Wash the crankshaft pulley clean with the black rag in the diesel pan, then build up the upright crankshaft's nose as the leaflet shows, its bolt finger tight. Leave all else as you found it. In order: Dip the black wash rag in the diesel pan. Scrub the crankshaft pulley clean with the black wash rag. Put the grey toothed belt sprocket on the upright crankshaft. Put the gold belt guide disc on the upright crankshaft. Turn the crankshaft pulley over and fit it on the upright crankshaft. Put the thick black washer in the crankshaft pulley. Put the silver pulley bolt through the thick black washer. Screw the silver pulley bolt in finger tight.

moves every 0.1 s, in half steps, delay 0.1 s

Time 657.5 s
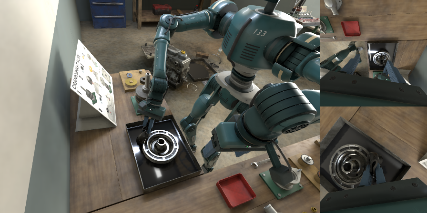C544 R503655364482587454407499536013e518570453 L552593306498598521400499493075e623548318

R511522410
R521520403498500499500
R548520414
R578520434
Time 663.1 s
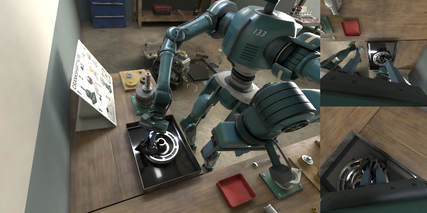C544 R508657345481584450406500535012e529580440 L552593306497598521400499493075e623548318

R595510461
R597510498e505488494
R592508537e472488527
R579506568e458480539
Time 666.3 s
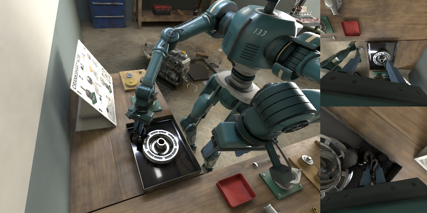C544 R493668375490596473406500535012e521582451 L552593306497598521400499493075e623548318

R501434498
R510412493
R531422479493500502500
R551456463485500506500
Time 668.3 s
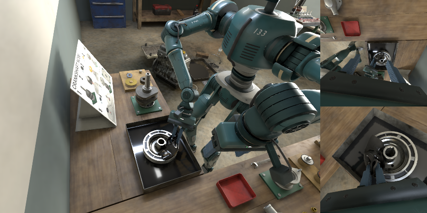C544 R533658362481584449406500535012e520572450 L552593306497598521400499493075e623548318

R418508561e466484557
R403506532e481484535
R398506495e498494503
R403506462e513510472
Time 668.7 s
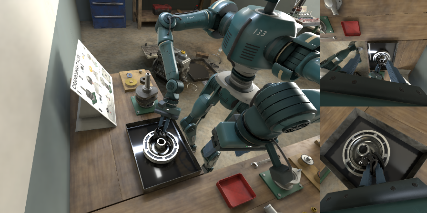C544 R515657369481584449406500535012e516569458 L552593306497598521400499493075e623549318

R426508432e531528446
R455508411
R495508404
R529510406
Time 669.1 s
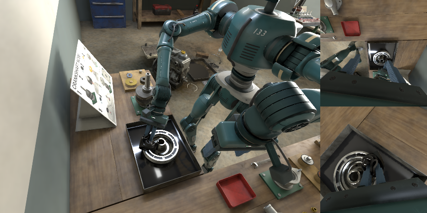C544 R506658351481584450406500535012e525577444 L552593306497598521400499493075e623548318

R561508426
R584508449
R596506485e514494485
R600506521e484490515
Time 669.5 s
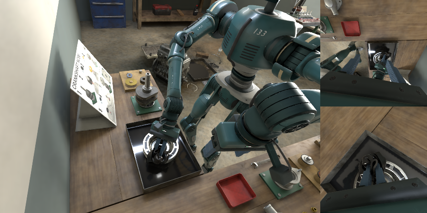C544 R522657340480584449406499535012e534579435 L552593306497598521400499493075e623548318

R582506557
R560508583
R522508597
R491506601
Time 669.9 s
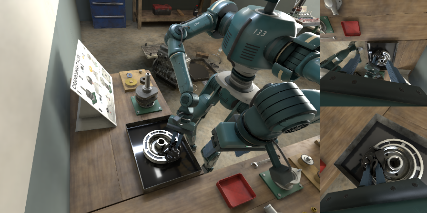C544 R534657355481584449406500535012e524573444 L552593306497598521400499493075e623548318

R454506590
R427506573e462482564
R405506543
R394506510
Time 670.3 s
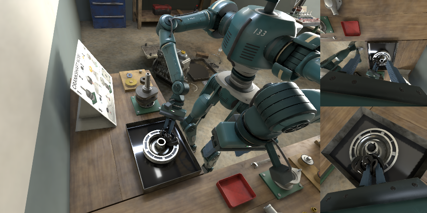C544 R521657369481584449406500535012e516569457 L552592306497598521400499493075e623548318

R401506472
R415508443
R447508417
R481506403
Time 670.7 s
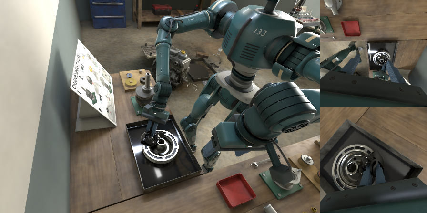C544 R504657358481584449406500535012e520574450 L552593306497598521400499493075e623548318

R524506403
R554506416
R582506442
R597508471e527494475
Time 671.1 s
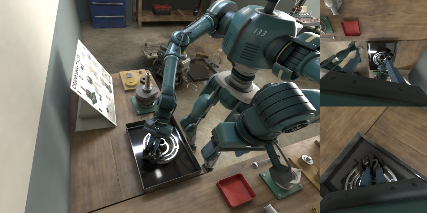C544 R514657341481584450406500535012e533580436 L552593306497598521400499493075e623548318

R603508510e491490506
R595508544e469482527
R569506575
R540504596
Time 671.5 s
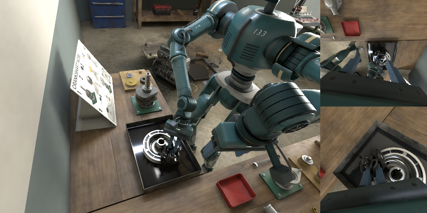C544 R533657348481584449406500535012e528575440 L552593306497598521400499493075e623548318

R501506604
R468506599
R433506578e457482570
R412506553e470482553
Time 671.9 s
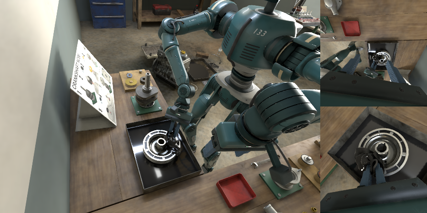C544 R528657367481584449406500535012e517571454 L552593306497598521400499493075e623548318

R401506521e486488525
R398506488e501496498
R411506452
R433506424
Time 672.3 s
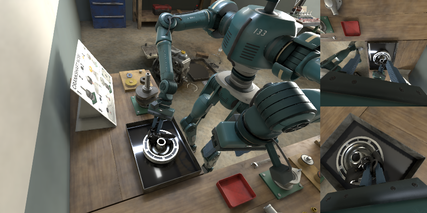C544 R509657365481584449406500535012e517570455 L552593306497598521400499493075e623548318

R469506406
R503506404
R543506414
R573506430
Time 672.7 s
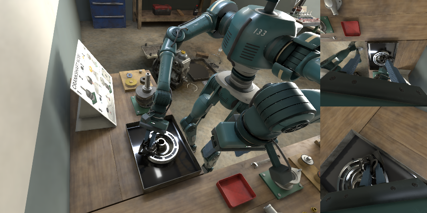C544 R508657345481584450406500535012e530580440 L552593306498598521400499493075e623548318

R593506460
R600506493e506486492
R595506534e474486521
R579506565e458482539
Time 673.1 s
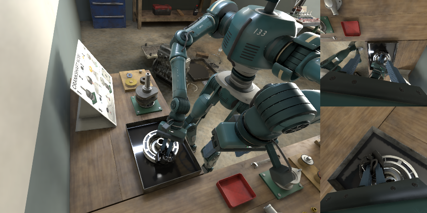C544 R528657343480584449406499535012e532577437 L552593306497598521400499493075e623548318

R549504590
R522504597
R505504569
hold
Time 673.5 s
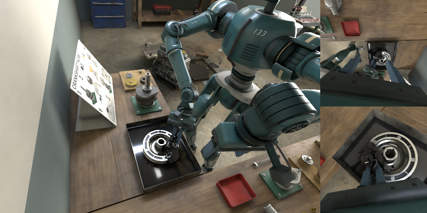C544 R535657359481584449406500535012e522573447 L552593306497598521400499493075e623548318

hold
hold
R471504538
R442506569e462486564
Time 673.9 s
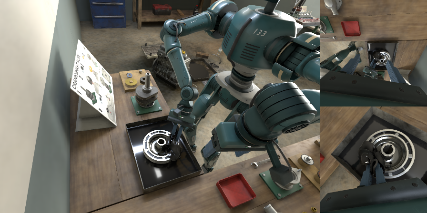C544 R533657362481584449406500535012e520572450 L552593306497598521400499493075e623548318

R415508559e466484562
R403510529e483486532
R399508494
R406500471
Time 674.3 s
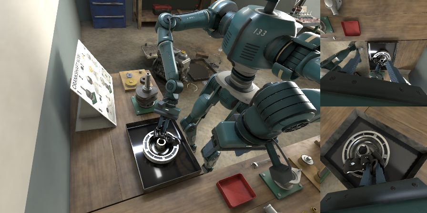C544 R515657368481584449406500535012e516569458 L552592306497598521400499493075e623548318

R425474483510502497500
R438450508516502495500
R441456531524500491500
R439486544531500489500
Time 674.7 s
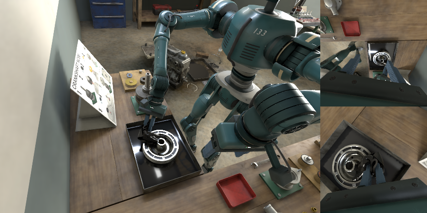C544 R500650369484590459407500535012e516566457 L552593306497598521400499493075e623548318

R449526537528500489500
R466554522520500493500
R483570512511500496500
R495572506503500500500
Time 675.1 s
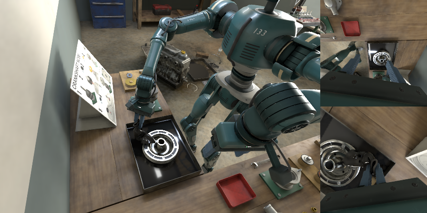C544 R492659375491596474406501535012e519576453 L552593306498598521400499493075e623548318

R499562502
R497546500
R498526499
hold
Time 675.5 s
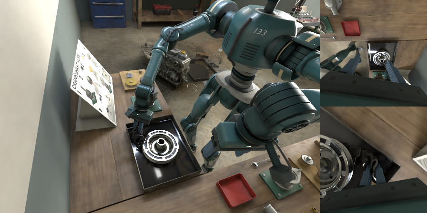C544 R492668375490596473406500535012e521582451 L552592306497598521400499493075e623548318

hold
hold
hold
R502496501
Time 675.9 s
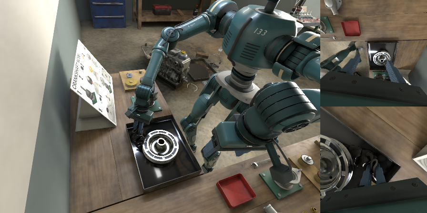C544 R492668375490596473406500535012e521582451 L552593306497598521400499493075e623548318

R503476500
R504442498
R510412493
R530422480493500502500
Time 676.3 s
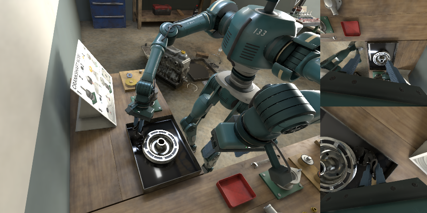C544 R493657374490596473407500535012e518574454 L552593306498598521400499493075e623548318

R549458465485500506500
R550498460474500511500
R542526461468500513500
R523534450473500509500
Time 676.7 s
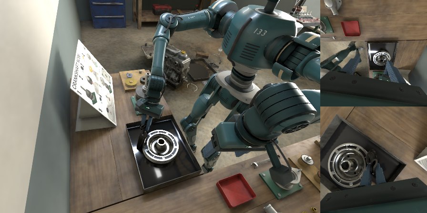C544 R503654366483589458407499536012e517569455 L552593306497598521400499493075e623548318

R506526429481500505500
R506516409
R521510403
R554508413500500500500
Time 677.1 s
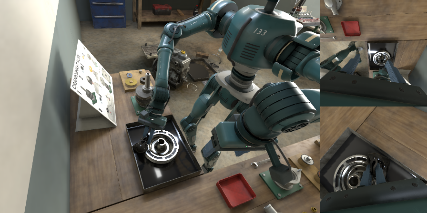C544 R505657349481584450406500535012e527578442 L552593306498598521400499493075e623548318

R579508432
R597508465e530500470
R603508500e498492499
R593506540e470478523
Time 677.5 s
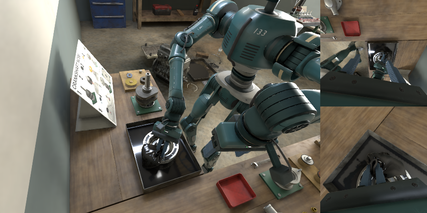C544 R524657340480584449406499535012e533579435 L552593306497598521400499493075e623548318

R576504572
R545506597
R512506607
R473508602
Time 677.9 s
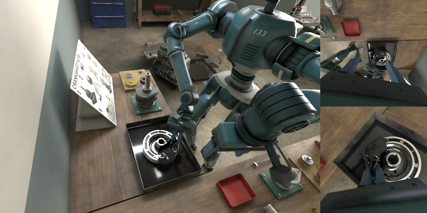C544 R534657358481584449406500535012e522572446 L552593306497598521400499493075e623548318

R443508585e456484572
R415508556e470480553
R398508525
R398506485
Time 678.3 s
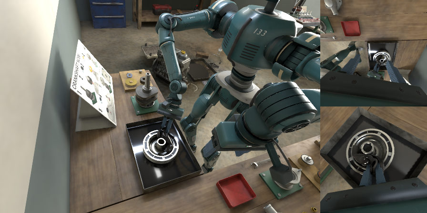C544 R518658370482584449406501535012e516569458 L552593306497598521400499493075e623548318

R408506453
R437504422
R467504405
R507506402
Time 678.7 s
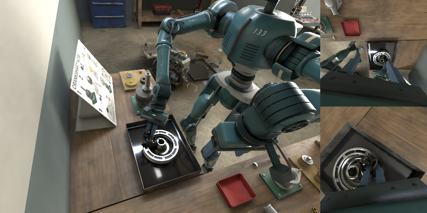C544 R505657355481584450406500535012e522575447 L552593306498598521400499493075e623548318

R541506410
R574508433
R593508460
R600508498e504492495
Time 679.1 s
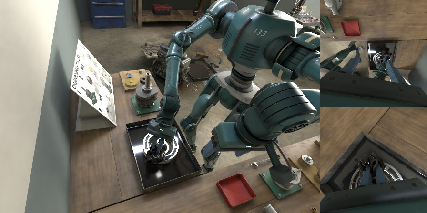C544 R518657340481584449406500535012e534579435 L552593306497598521400499493075e623548318

R596508533e477490520
R576508565
R549508588
R514508601
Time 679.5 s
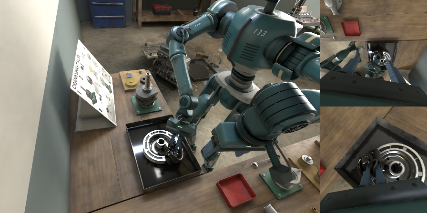C544 R534657351481584449406500535012e526574442 L552593306497598521400499493075e623548318

R481510604
R442510589e453482572
R416510564e466480557
R398510528
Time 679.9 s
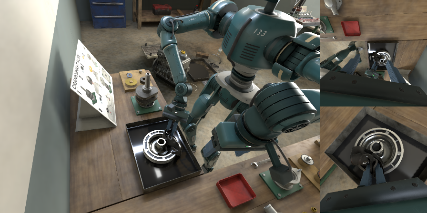C544 R525658369481584448406500535012e516570456 L552593306497598521400499493075e623548318

R396508491
R407508457
R429508428
R463508409
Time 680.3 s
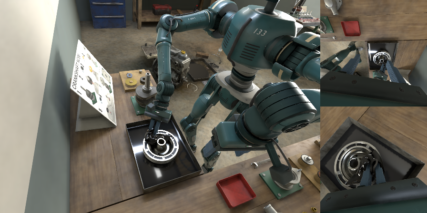C544 R506658360481584449406500535012e519572452 L552593306497598521400499493075e623548318

R494510402
R535510411
R568510426
R593508457
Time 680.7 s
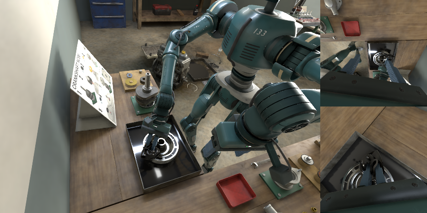C544 R512658342481584449406500535012e533580436 L552593306497598521400499493075e623548318

R602508492e506496492
R598506529e478484516
R584504561e461472535
R553506588
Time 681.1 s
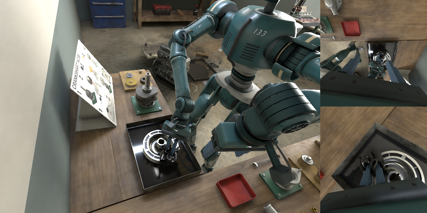C544 R532657346481584449406500535012e530576438 L552593306497598521400499493075e623548318

R520508603
R480508603
R449508594e450480575
R420510569
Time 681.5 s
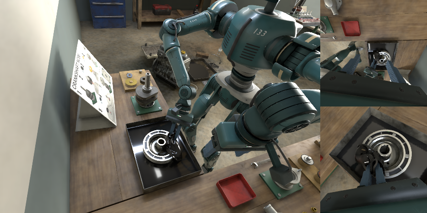C544 R530657366481584449406500535012e518571453 L552593306497598521400499493075e623548318

R403510542
R396506504
R400498477
R422472481510502497500
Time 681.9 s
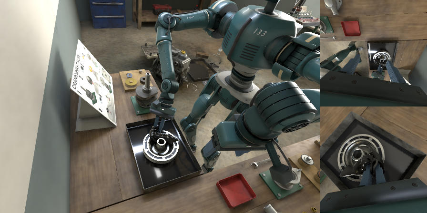C544 R510657367481584449406500535012e516569457 L552593306497598521400499493075e623548318

R443446502516502495500
R443454525525500494500
R440490540531500489500
R449528537527500488500
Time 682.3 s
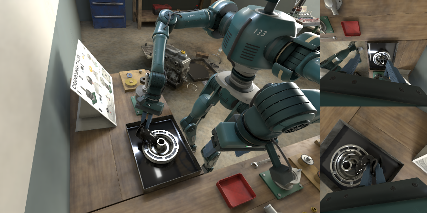C544 R497650371486593465407500536012e516567457 L552593306497598521400499493075e623548318

R463556525519500492500
R480572513512500497500
R494574505
R499564502
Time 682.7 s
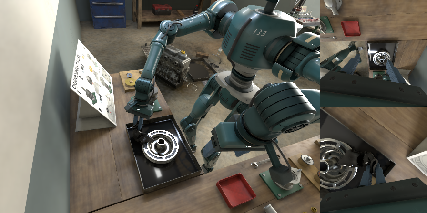C544 R492664375491596474407501535012e520579452 L552593306497598521400499493075e623548318

R499546502499500502500
R500526500
hold
hold
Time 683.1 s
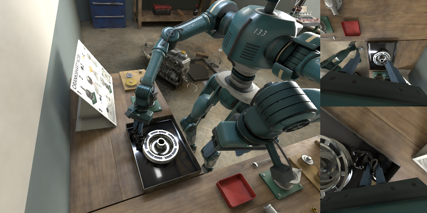C544 R492668375490596473407500536012e521582451 L552592307497598521400499493075e623548318

hold
R503496502
R504474501
R506440495
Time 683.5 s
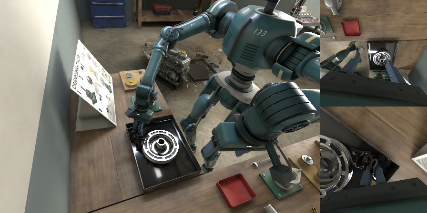C544 R492666375490596474407500536012e520580452 L552593306498598521400499493075e623548318

R513410490
R533422477493500502500
R549458465485500506500e495456504
R549502465474500511500e497474500
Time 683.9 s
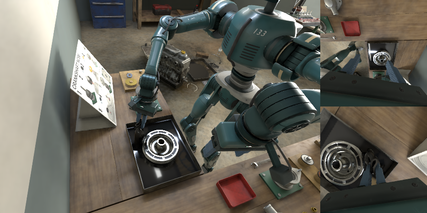C544 R498652370488594469407500536012e517569454 L552593306497598521400499493075e623548318

R541528463468500513500
R523534450473500509500
R509528429481500505500
R508520410489500504500
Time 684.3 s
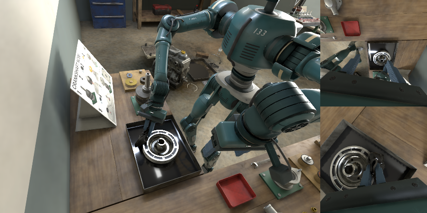C544 R503657359481585451407500536012e520572450 L552593306498598521400499493075e623548318

R525516404
R556514417
R582514439
R599514472502500497500e525510477
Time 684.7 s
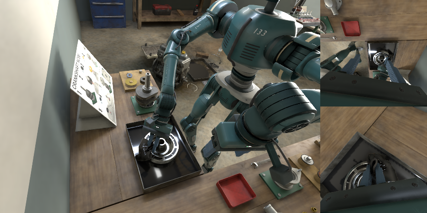C544 R513657341480584449407499536012e533579436 L552593306497598521400499493075e623548318

R606514505e498500503
R595512544e473482522
R574512574
R540512596
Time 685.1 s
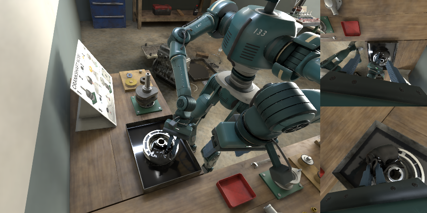C544 R532658348480583449406500535012e528575440 L552593306497598521400499493075e623548318

R510510606
R471510598e450478570
R438510581
R410508555
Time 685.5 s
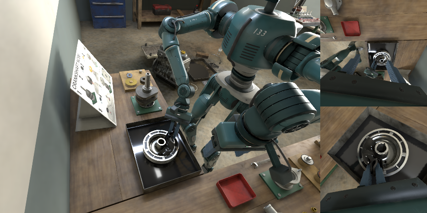C544 R528658367481583448406500535012e518570454 L552593306497598521400499493075e623548318

R398508525
R395510486e499516504
R408510450
R439508421
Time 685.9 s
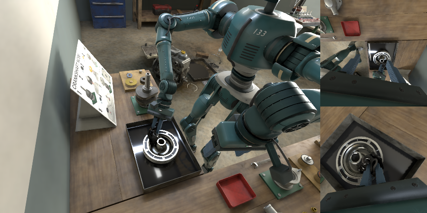C544 R508657364482584449406501535012e517572455 L552593306497598521400499493075e623549318

R467508405
R509506402
R545506411
R577506435
